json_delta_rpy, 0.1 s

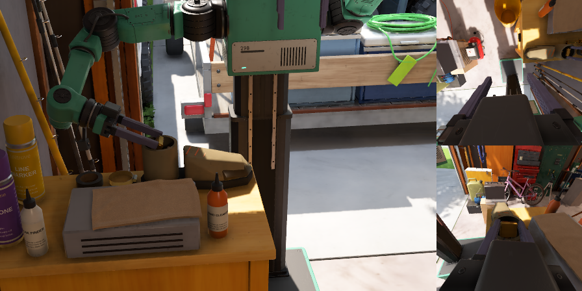R 390 -325 1041, 20 91 -36, 98 -21 0, 40. L 391 8 1303, 0 0 -100, 0 -100 0, 80. Camera 1693 -286 1695, -88 7 -46, 9 100 -2

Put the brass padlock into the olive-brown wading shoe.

{"right": {"grip": 0.69}}
